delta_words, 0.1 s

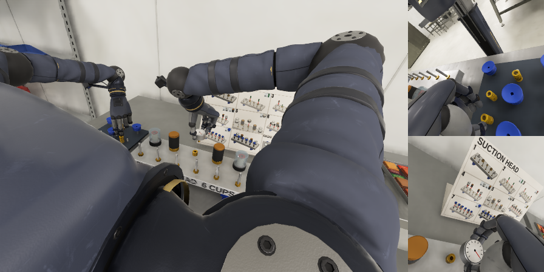R 14 337 525, 0 100 0, 63 0 78, 37, tips 14 20 124, 24 72 125, 6 72 125, -10 43 56, -22 42 51. L -314 431 644, 0 100 0, -36 0 93, 24, tips 15 -27 124, 23 -66 126, 6 -66 125, -10 -40 66, -21 -39 59. Base. Camera 489, 5 55 83, 100 -8 0

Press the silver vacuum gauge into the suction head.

R left 11 down 28 away 3 tipaway 0 close 14t501520495i499490498m500491497r500499500l501500501 L right 1 open 1t500500500i500500500m500500500r500500500l501500499 B500500500
